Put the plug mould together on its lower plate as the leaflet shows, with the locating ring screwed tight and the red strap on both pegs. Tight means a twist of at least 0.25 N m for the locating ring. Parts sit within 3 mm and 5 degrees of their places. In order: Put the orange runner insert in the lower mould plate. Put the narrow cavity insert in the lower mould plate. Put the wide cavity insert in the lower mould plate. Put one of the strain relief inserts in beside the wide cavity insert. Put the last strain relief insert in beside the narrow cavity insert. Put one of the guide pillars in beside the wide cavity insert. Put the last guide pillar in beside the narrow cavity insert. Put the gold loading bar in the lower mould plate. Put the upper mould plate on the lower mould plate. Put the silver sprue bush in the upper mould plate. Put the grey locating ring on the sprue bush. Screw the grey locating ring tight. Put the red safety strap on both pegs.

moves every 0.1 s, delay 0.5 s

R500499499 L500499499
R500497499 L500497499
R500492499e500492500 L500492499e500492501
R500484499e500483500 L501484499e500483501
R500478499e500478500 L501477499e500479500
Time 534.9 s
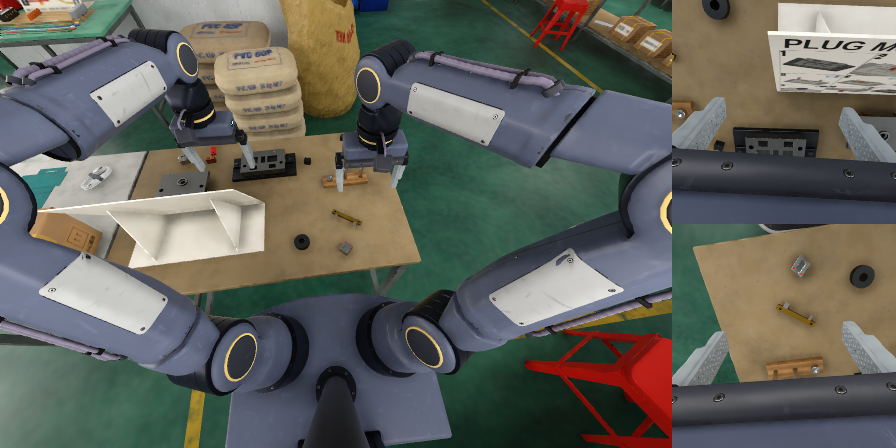C560 R519600331500600500400500491110e572531273 L435602348500600500400500491110e425534270

R501474499e500479500 L500474499e500479500
R501474499e500479500 L500474499e500479500
R500478499e500480500 L501478499e500479500
R500480499e500480501 L501479499e500480500
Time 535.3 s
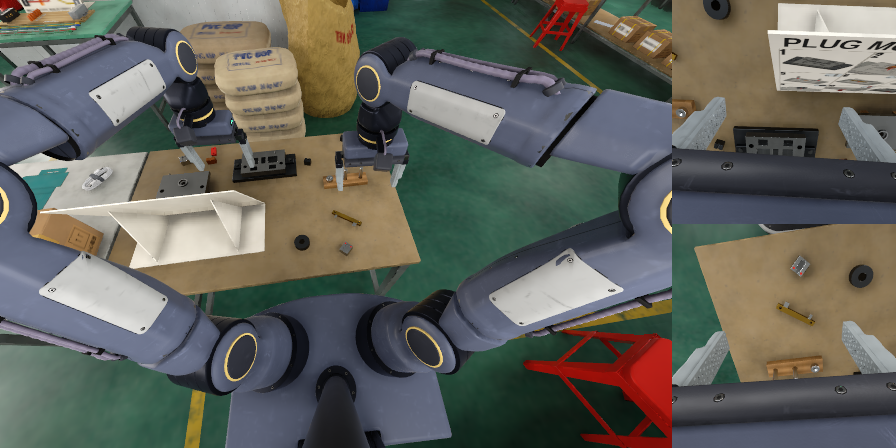C560 R519600331500600500400500491110e571533273 L436602348500600500400500491110e425535270

R500479499e500480500 L500479499e500480500
R500479498e500479500 L500479499e500479500
R500480498e500479500 L500480498e500479500
R501481499e500479501 L500481499e500479501
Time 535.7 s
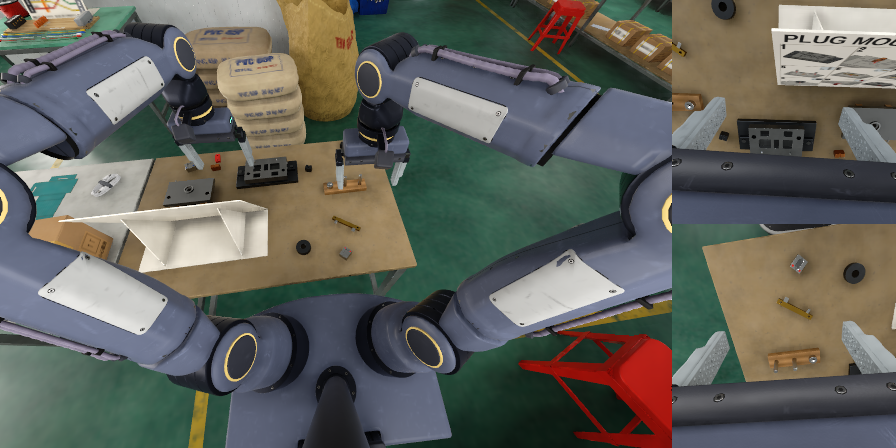C560 R519598331500600500400500491110e572531273 L436600348500600500400500491110e425534270

R501486499e500480501 L501485499e500480501
R500493499e499488501 L501492499e500488501
L500498499
hold
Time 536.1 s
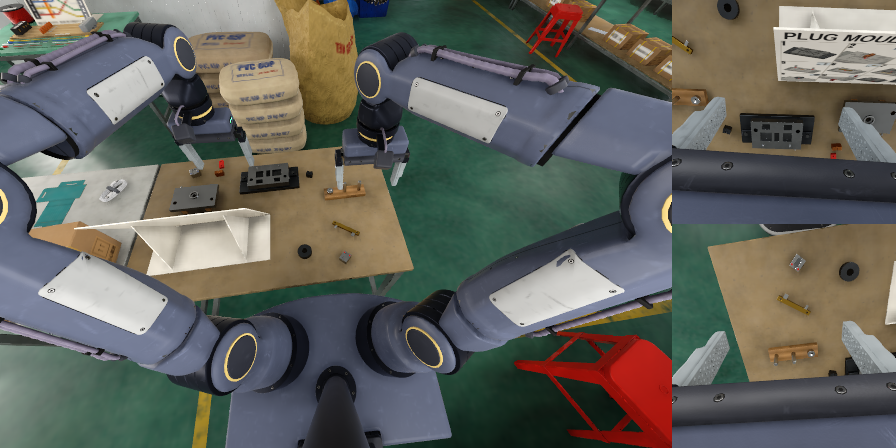C560 R519598331500600500400500491110e572531273 L435600348500600500400500491110e425534270

R501498499
hold
hold
B499498502
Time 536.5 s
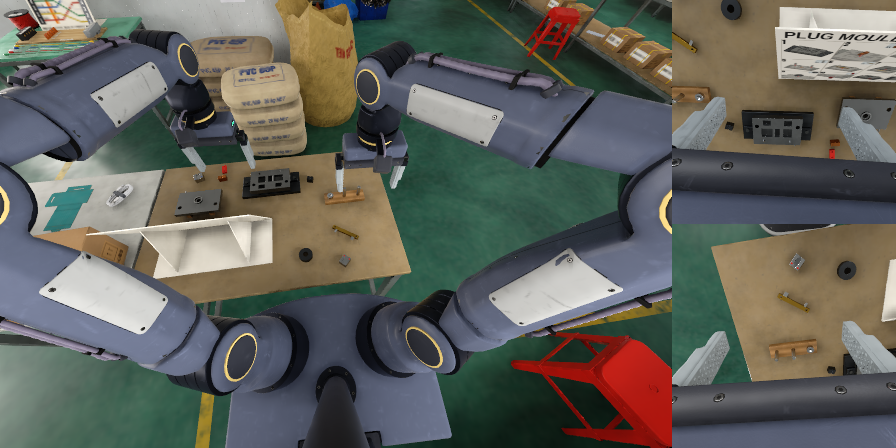C560 R519600331500600500400500491110e571531274 L435602348500600500400500491110e425534270

B497495506
B495491510
B492487515
B490484520
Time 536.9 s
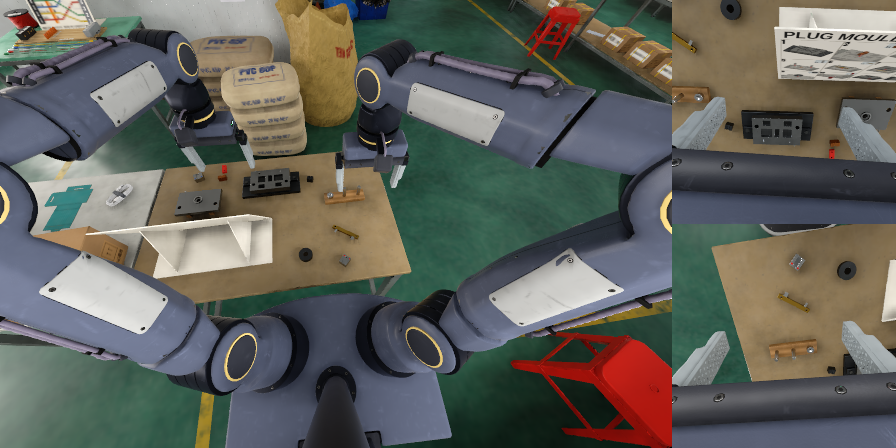C560 R519600331500600500400500491110e572531273 L435602348500600500400500491110e425534270

B488480524
B486475528
B484472533
B481468538
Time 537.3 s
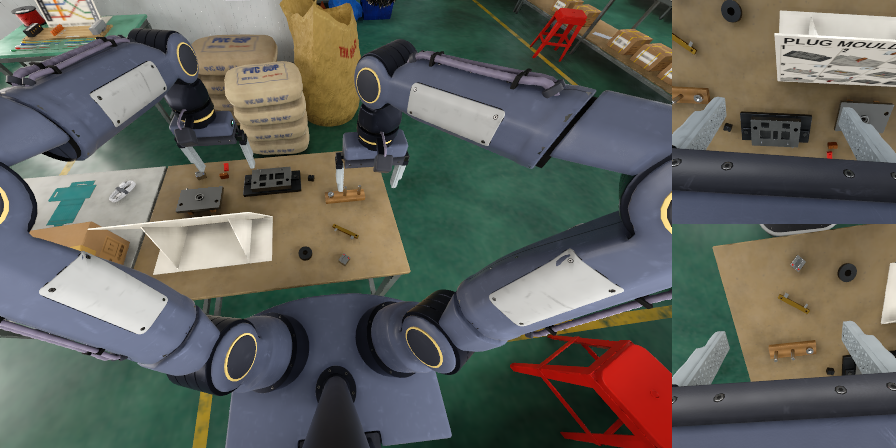C560 R519600331500600500400500491110e571531273 L436602347500600500400500491110e424534271

B480465541
B478461545
B477458548
B475454552
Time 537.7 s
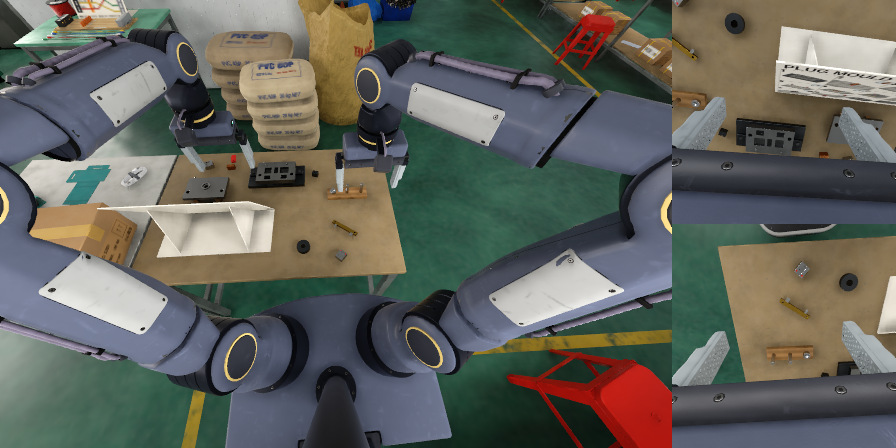C560 R519600331500600500400500491110e570531273 L436602347500600500400500491110e424534272

B473451557
B472449559
B471447561
B470445563
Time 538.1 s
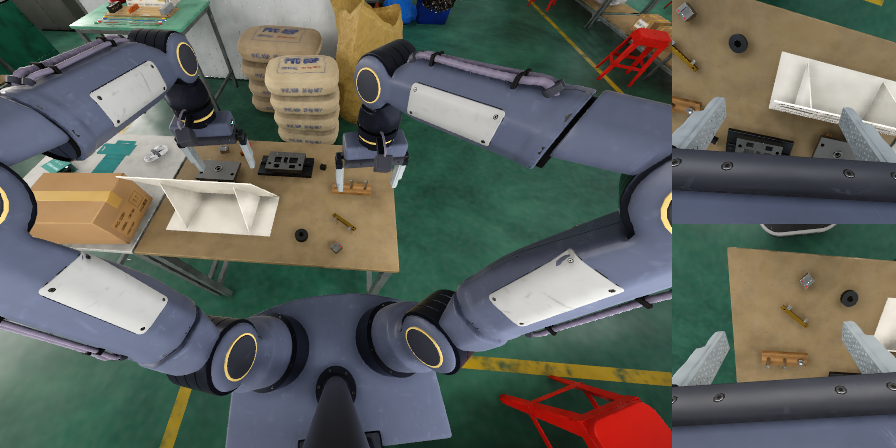C560 R519600331500600500400500491110e570531273 L436602348500600500400500491110e423534273

B470443565
B469441568
B467439571
B467438572
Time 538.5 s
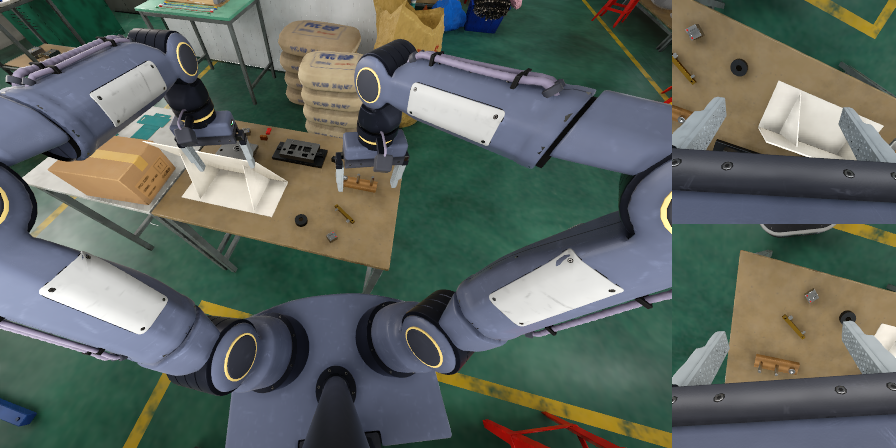C560 R519600331500600500400500491110e569531273 L436602348500600500400500491110e423534274

B466435574
B466436573
B465434575
B466435574
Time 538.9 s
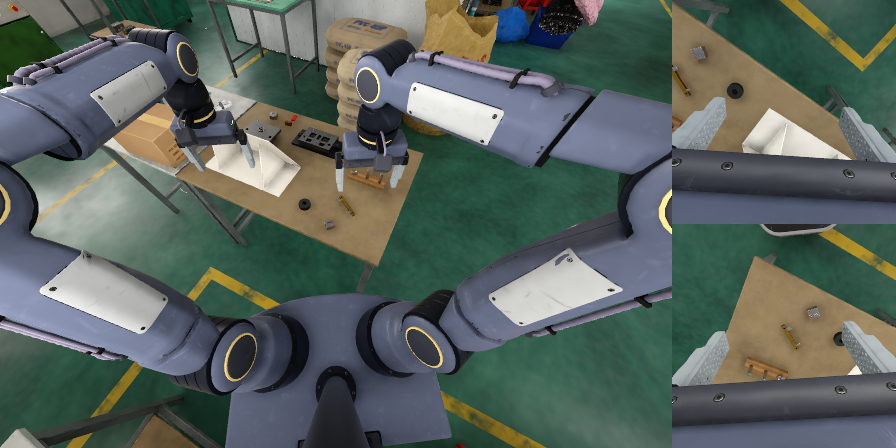C560 R519600331500600500400500491110e569531273 L436602348500600500400500491110e423534275

B465433576
B466436574
B466435574
B467437572
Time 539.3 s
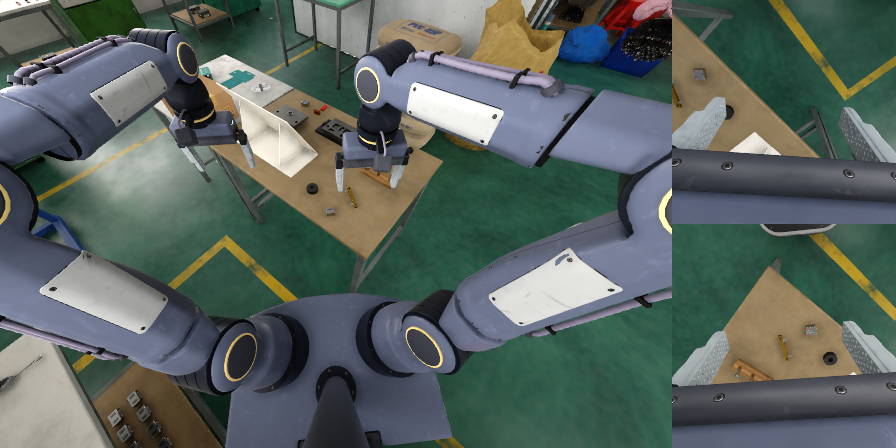C560 R519600331500600500400500491110e569531274 L436602348500600500400500491110e422534275

B467437572
B467438572
B468441568
B469443565
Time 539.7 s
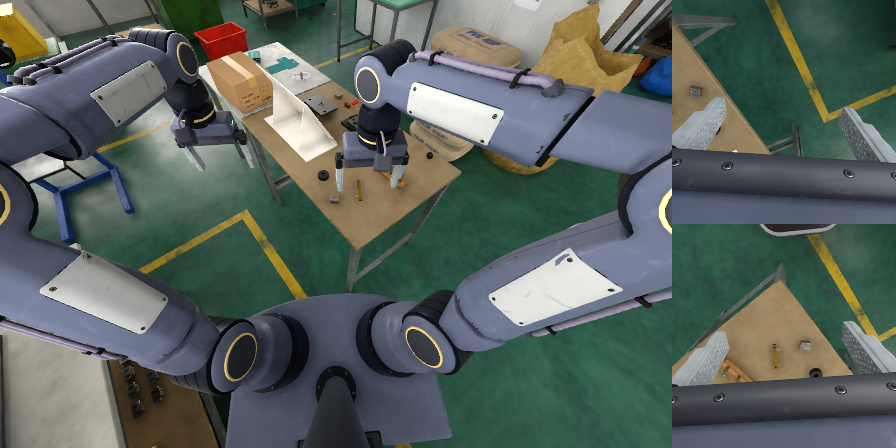C560 R519600331500600500400500491110e571531274 L435602348500600500400500491110e425534271

B471445563
B471446562
B472448560
B474452555
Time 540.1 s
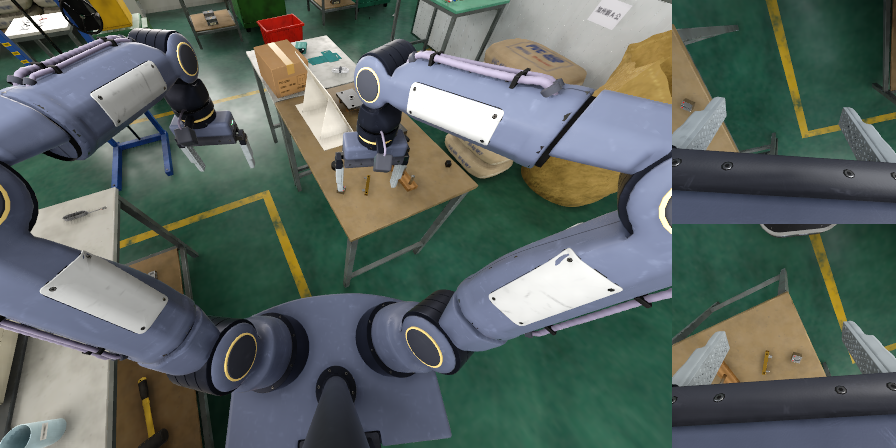C560 R519600331500600500400500491110e571531274 L435602348500600500400500491110e425534271

B475455553
B476458549
B478460546
B480464541
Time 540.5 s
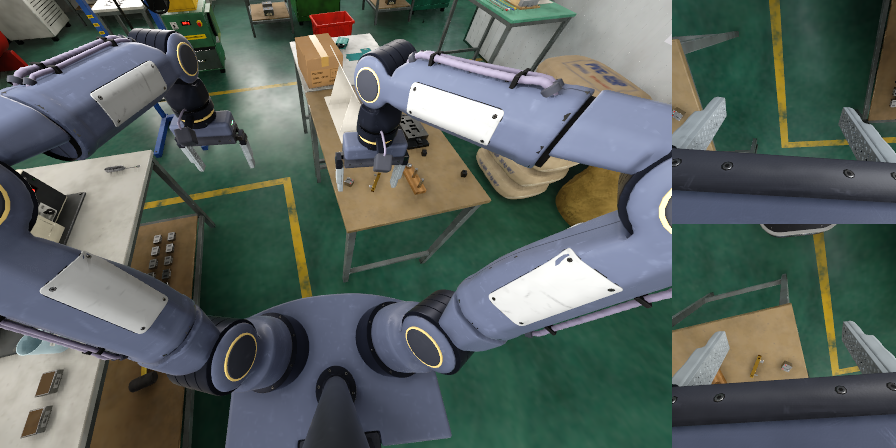C560 R519600331500600500400500491110e569531274 L435602348500600500400500491110e423534274

B482469537
B484472533
B486476528
B488479524
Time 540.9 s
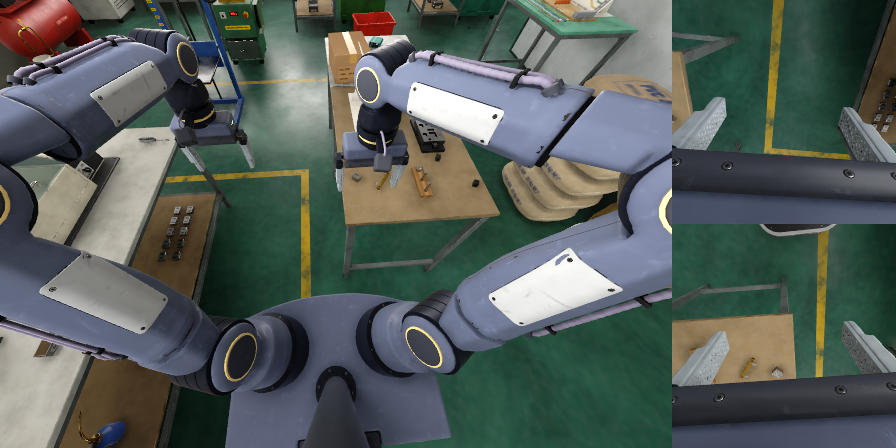C560 R519600331500600500400500491110e571531274 L435602348500600500400500491110e425534271

B490483520
B492487516
B495492510
B497496505
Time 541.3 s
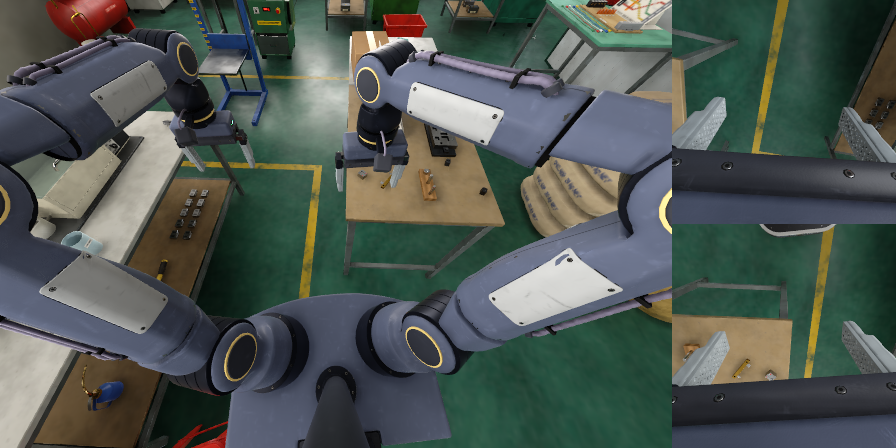C560 R519600331500600500400500491110e570531274 L435602348500600500400500491110e424534272

B499498502
B500497501
B500494501
B499490501
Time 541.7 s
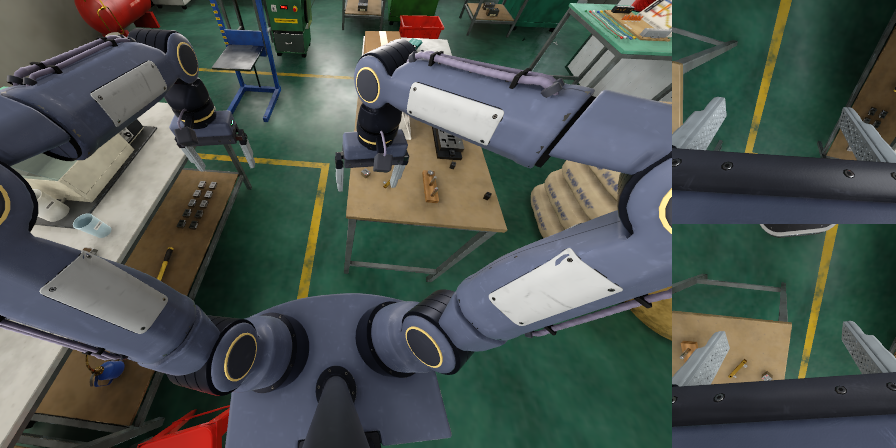C560 R519600331500600500400500491110e571531274 L435602348500600500400500491110e424534271

B499486501
B499483502
B499480503
B499477504
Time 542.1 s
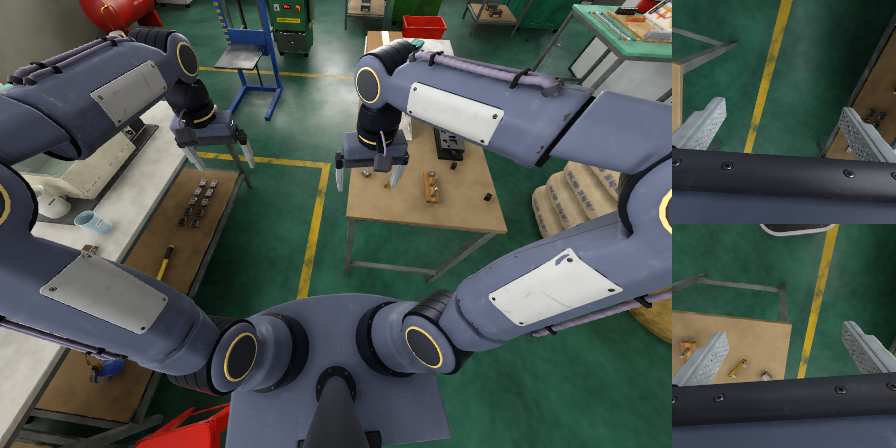C560 R519600331500600500400500491110e571531273 L436602348500600500400500491110e425534270

B499473504
B499470504
B499467505
B498464506
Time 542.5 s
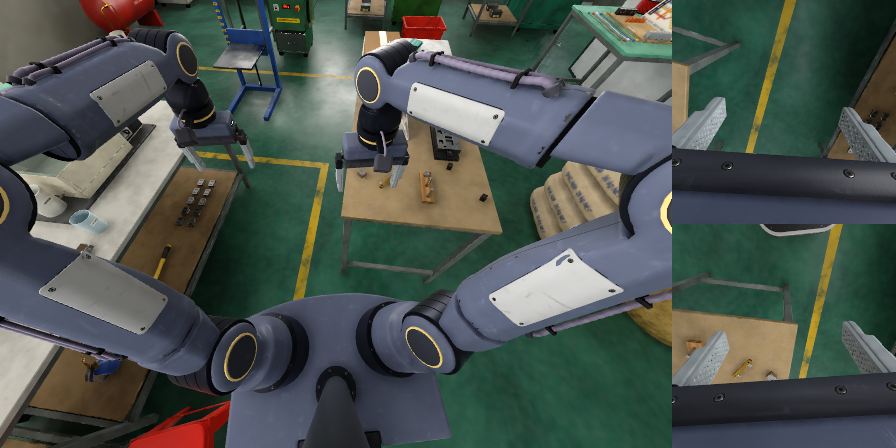C560 R519600331500600500400500491110e570531273 L436602348500600500400500491110e424534270

B498460506
B498458506
B498455506
B497451507
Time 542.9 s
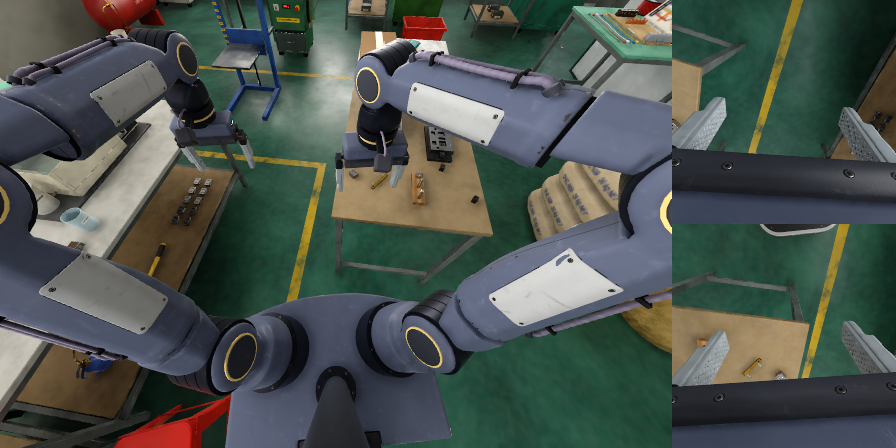C560 R519600331500600500400500491110e570531273 L436602348500600500400500491110e423534271

B497450507
B498447508
B498445508
B497442509
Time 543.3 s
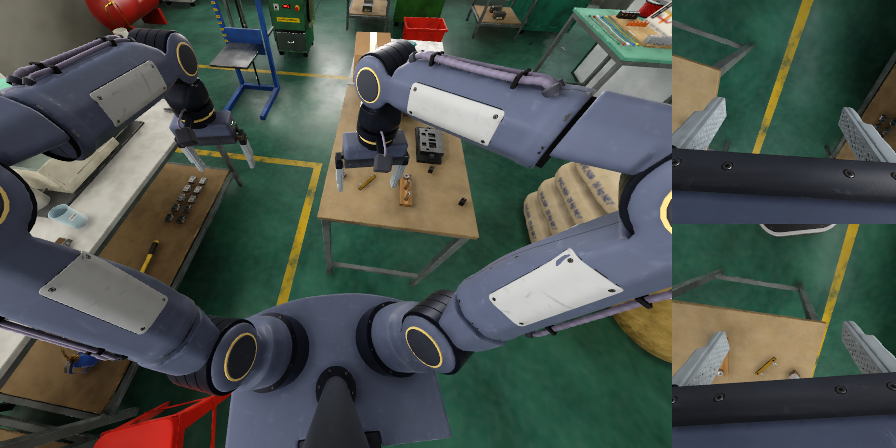C560 R519600331500600500400500491110e572531273 L436602348500600500400500491110e426534270

B497441509
B497439509
B497436509
B497433510
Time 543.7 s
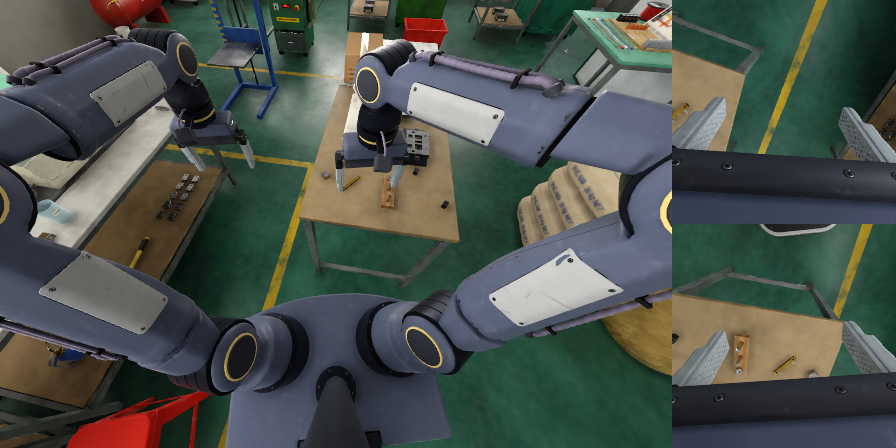C560 R519600331500600500400500491110e572531273 L436602348500600500400500491110e425534270

B497432510
B497431510
B497431510
B497429510
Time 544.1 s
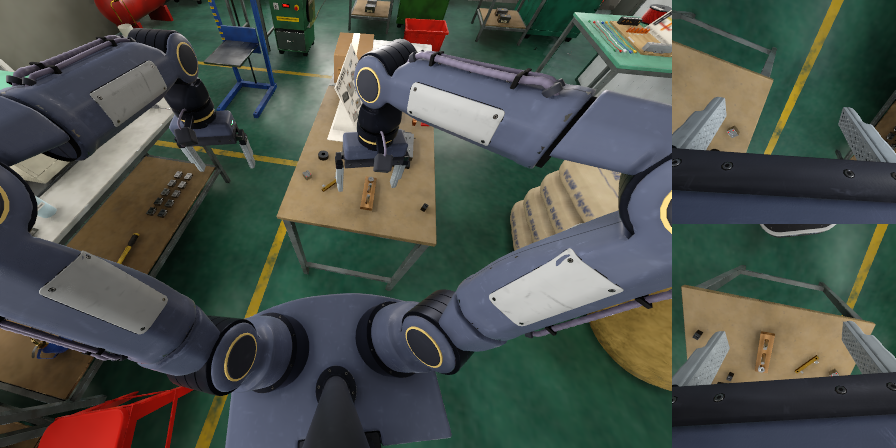C560 R519600331500600500400500491110e568531273 L436602348500600500400500491110e422534271

B497427511
B497426511
B497425511
B497426511
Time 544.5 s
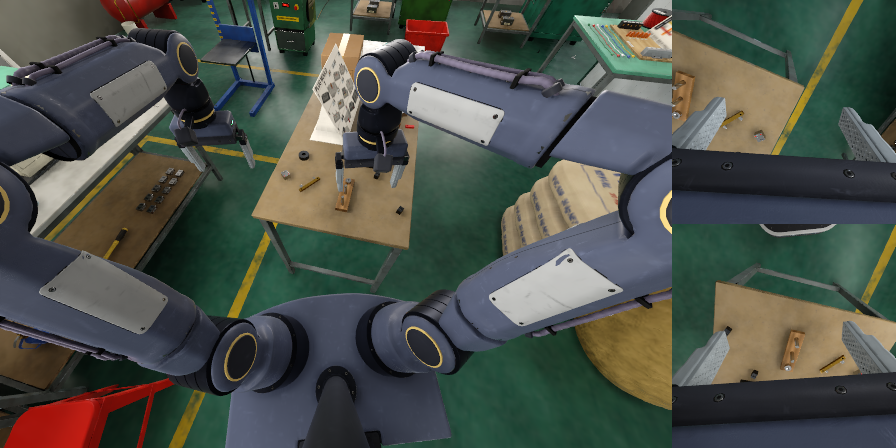C560 R519600331500600500400500491110e571531273 L435602348500600500400500491110e425534270

B496425511
B496425511
B497424511
B497424511
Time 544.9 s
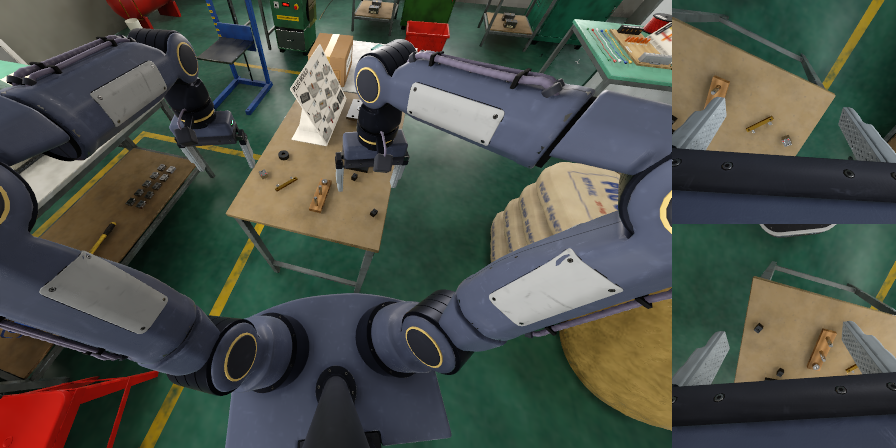C560 R519600331500600500400500491110e571531273 L435602348500600500400500491110e424534271

B497426511
B497425511
B497427511
B496426511
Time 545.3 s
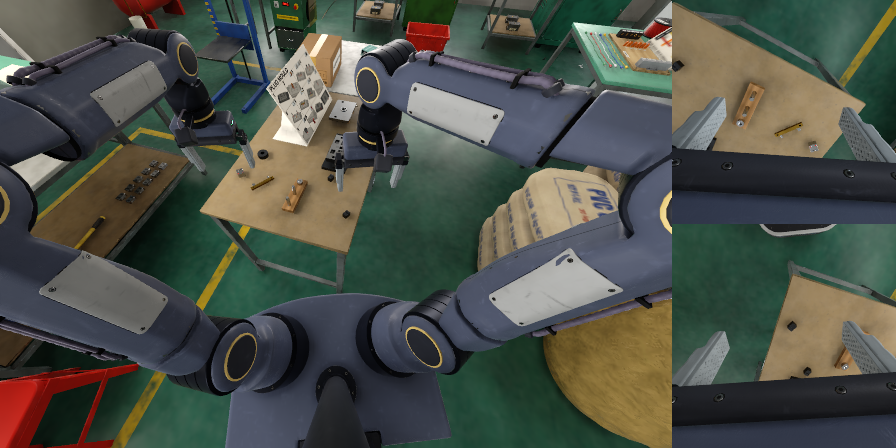C560 R519600331500600500400500491110e572531274 L436602348500600500400500491110e425534271

B496427510
B497429510
B497430511
B497432510
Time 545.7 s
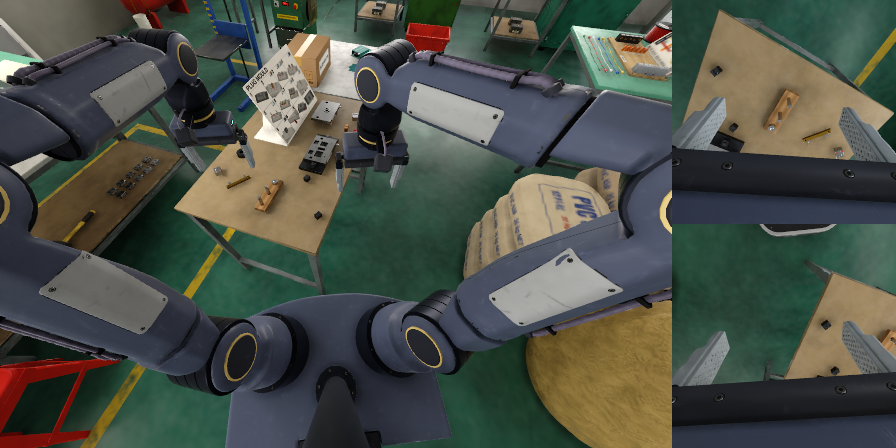C560 R519600331500600500400500491110e568531273 L436602348500600500400500491110e421534271

B497433510
B497435510
B497438509
B497439509
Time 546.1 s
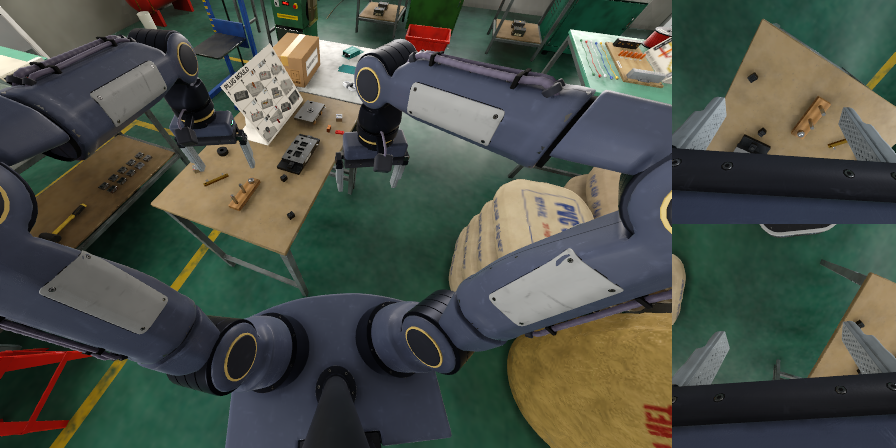C560 R519600331500600500400500491110e571531273 L435602348500600500400500491110e424534270

B498440509
B498444508
B497446507
B497449507
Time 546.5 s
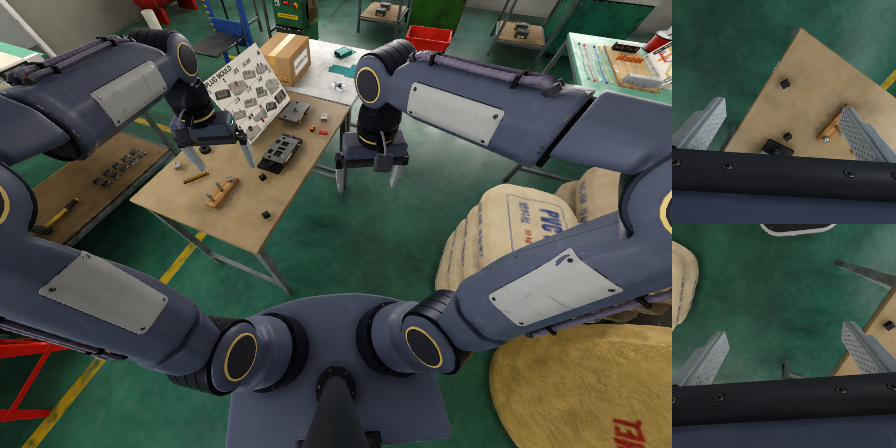C560 R519600331500600500400500491110e571531273 L435602348500600500400500491110e425534270

B498450508
B498454507
B498456506
B498460506
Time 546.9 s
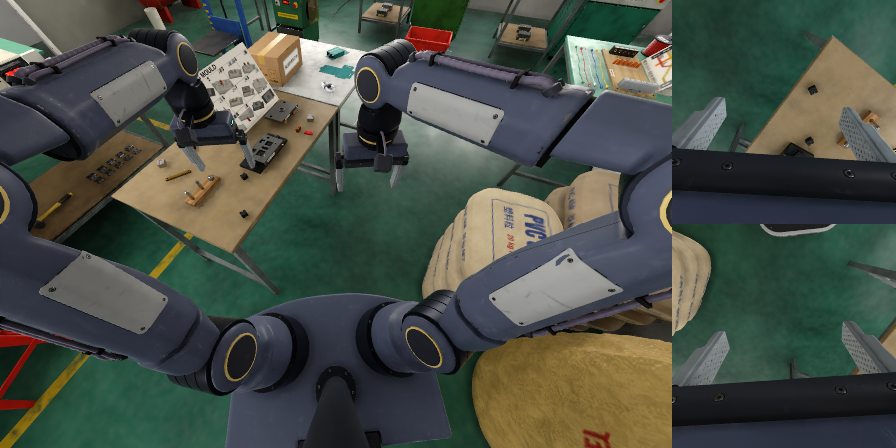C560 R519600331500600500400500491110e569531273 L436602348500600500400500491110e422534271

B498462506
B498466505
B499470504
B499473504
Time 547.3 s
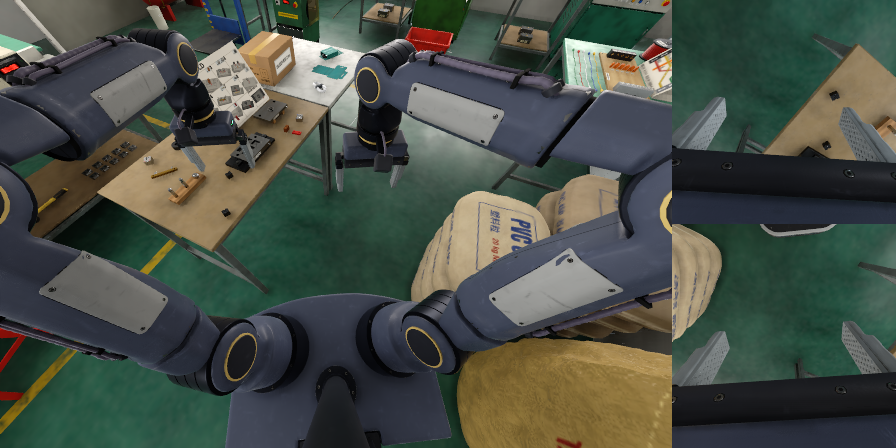C560 R519600331500600500400500491110e571531273 L435602348500600500400500491110e424534270

B499476504
B499478503
B499482502
B499485502
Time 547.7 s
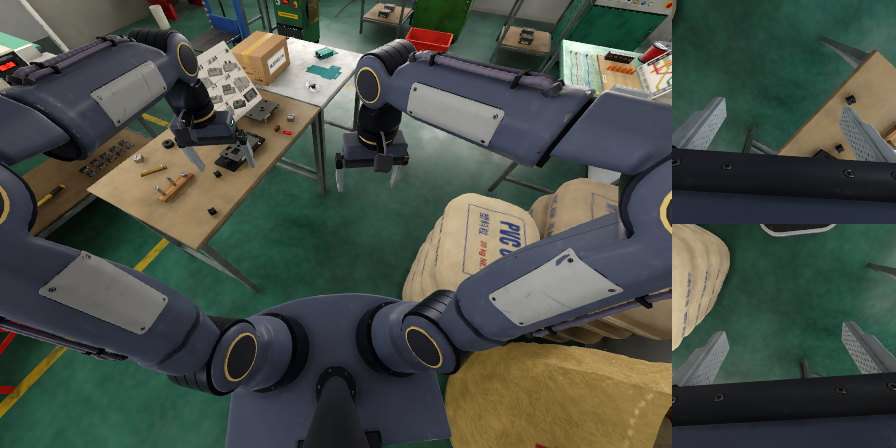C560 R519600331500600500400500491110e571531274 L435602348500600500400500491110e425534271

B499489502
B499493501
B500496501
B502499501
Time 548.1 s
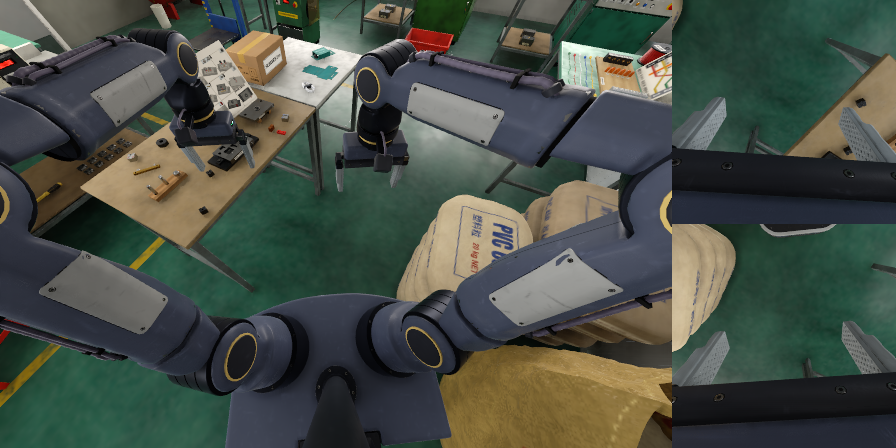C560 R519600331500600500400500491110e571531273 L435602348500600500400500491110e424534270

B506501502
B512501505
B519502509
B524502511
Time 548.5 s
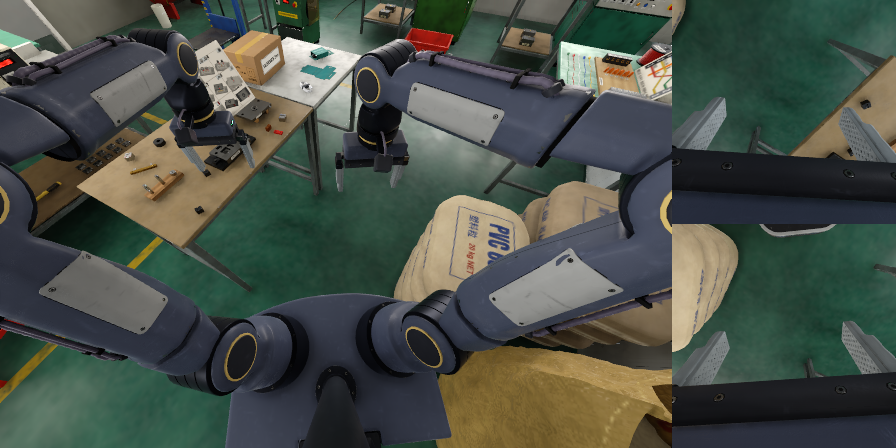C560 R519600331500600500400500491110e571531273 L435602348500600500400500491110e425534271

B531503513
B536503516
B542504518
B547504520
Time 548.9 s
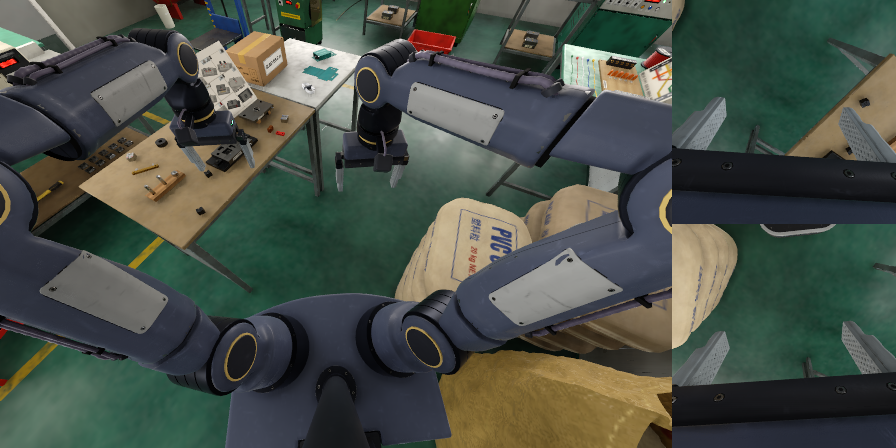C560 R519600331500600500400500491110e571531274 L435602348500600500400500491110e425534271

B551505522
B557506525
B559506526
B563506528
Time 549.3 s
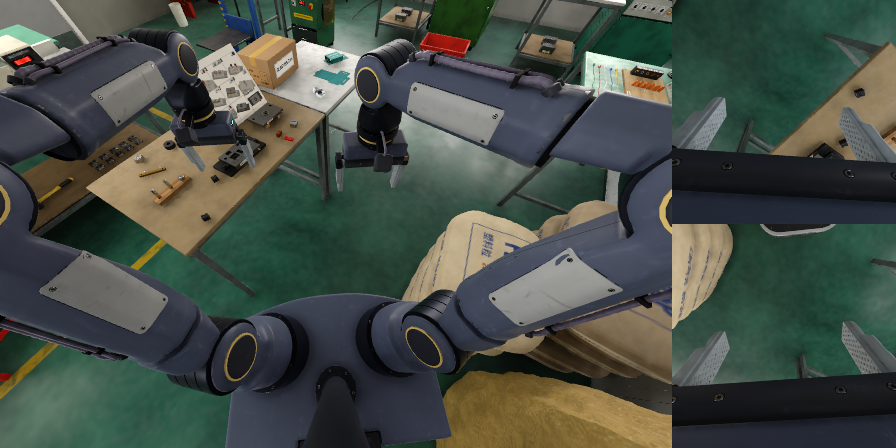C560 R519600331500600500400500491110e571531274 L435602348500600500400500491110e425534271

B564506529
B569507531
B571508531
B571507531
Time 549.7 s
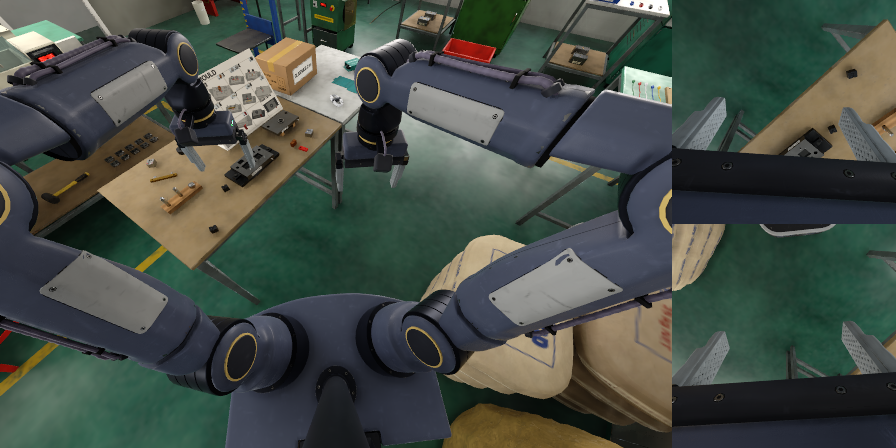C560 R519600331500600500400500491110e571531274 L435602348500600500400500491110e425534271

B572507532
B571507531
B570507530
B571508531
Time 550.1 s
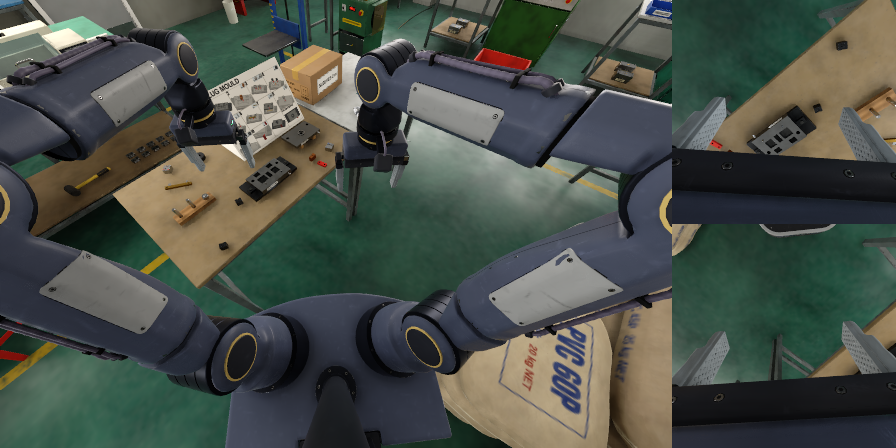C560 R519600331500600500400500491110e572531269 L435602348500600500400500491110e426534267

B569508531
B566507529
B562506527
B561506527
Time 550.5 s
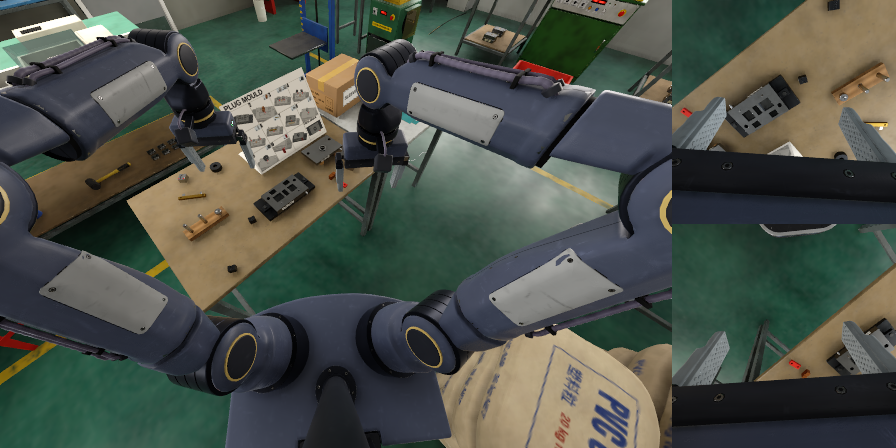C560 R519600331500600500400500491110e572531269 L435602348500600500400500491110e426534268

B557505525
B552505522
B546504520
B542504519
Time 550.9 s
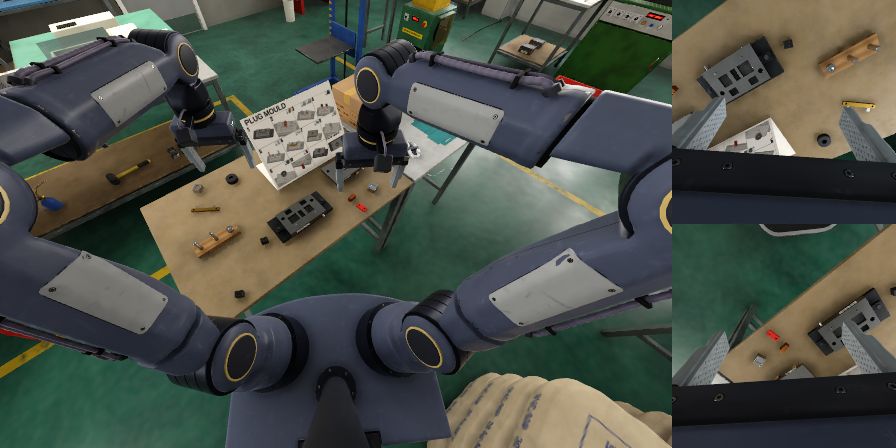C560 R519600331500600500400500491110e572531273 L435602347500600500400500491110e425534270

B536503516
B530503513
B524502511
B519501508
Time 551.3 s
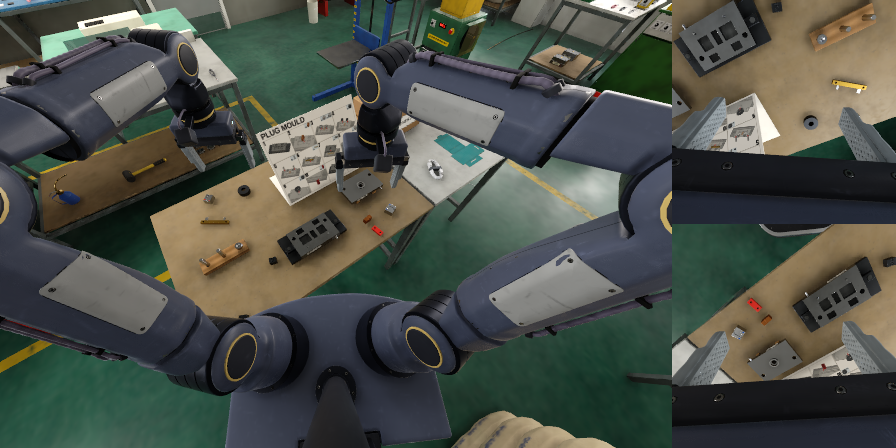C560 R519600331500600500400500491110e572531273 L436602347500600500400500491110e425534270

B512501505
B506501503
hold
hold
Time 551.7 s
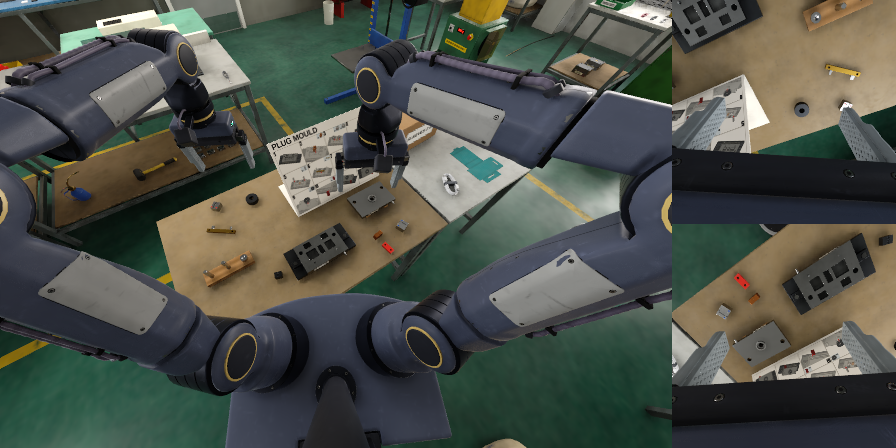C560 R519600331500600500400500491110e572531271 L436602347500600500400500491110e425534269

hold
hold
hold
hold
